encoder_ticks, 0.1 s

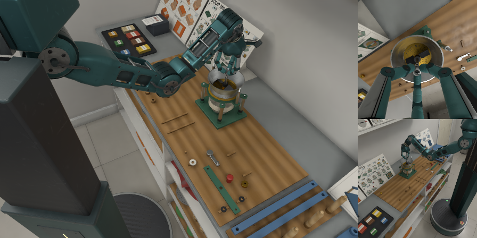R joints 51 47 79 17 -89 158, 465 -423 237, 1 0 -100, -91 41 -1, 13, tips 0 -15 152, 12 7 152, -13 7 152. Torso joints 716. Base. Camera -348 -338 864, 65 8 -76, 13 -99 0
2628,2582,2945,2242,1041,3850,13,0,-15,152,12,7,152,-13,7,152,716,0,0,2048

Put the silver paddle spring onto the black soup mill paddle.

2628,2562,2931,2243,1073,3840,0,0,-10,149,4,2,148,-6,3,148,716,0,0,2048
